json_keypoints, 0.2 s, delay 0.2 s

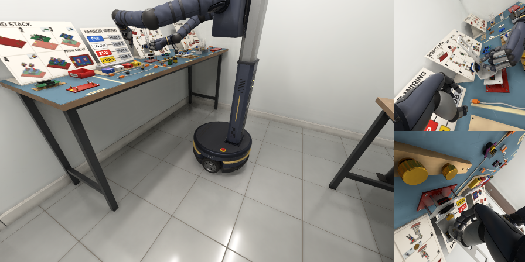R 652 93 959, 100 2 -3, -3 92 -39, 6, tips 15 37 124, 24 57 125, 7 57 125, -10 40 66, -21 39 59. L 693 242 983, 16 -21 -97, -56 79 -26, 20, tips 15 -23 124, 15 -71 125, 6 -43 74, -9 -40 66, -22 -39 59. Base. Camera -370 1202 1127, 39 -73 -55, -88 -48 2
{"right": {"points": [531.7, 89.8, 961.6, 652.1, 80.9, 963.5, 651.3, 104.4, 953.6], "thumb": [14.9, 36.6, 124.4], "index": [23.6, 57.1, 125.4], "middle": [6.5, 57.4, 125.2], "ring": [-9.6, 40.0, 66.4], "little": [-21.5, 39.2, 59.2]}, "left": {"points": [674.6, 267.7, 1098.5, 682.1, 258.0, 977.5, 704.3, 226.9, 987.9], "thumb": [15.1, -22.6, 124.3], "index": [15.1, -70.9, 125.3], "middle": [6.5, -43.4, 74.0], "ring": [-9.5, -40.4, 65.6], "little": [-21.5, -39.5, 59.1]}, "base": [0.0, 0.0, 0.000]}

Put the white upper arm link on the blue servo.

{"right": {"points": [534.6, 88.6, 965.8, 654.8, 76.3, 966.6, 654.2, 103.2, 955.7], "thumb": [14.9, 32.6, 125.4], "index": [24.0, 56.8, 125.1], "middle": [6.7, 57.3, 125.1], "ring": [-9.6, 40.0, 66.5], "little": [-21.3, 39.3, 59.0]}, "left": {"points": [676.0, 267.6, 1097.6, 683.3, 258.1, 976.5, 705.6, 226.7, 986.9], "thumb": [15.2, -22.3, 124.3], "index": [15.4, -70.9, 125.0], "middle": [6.4, -43.4, 74.2], "ring": [-9.5, -40.4, 65.4], "little": [-21.4, -39.5, 59.2]}, "base": [0.1, 0.0, 0.000]}
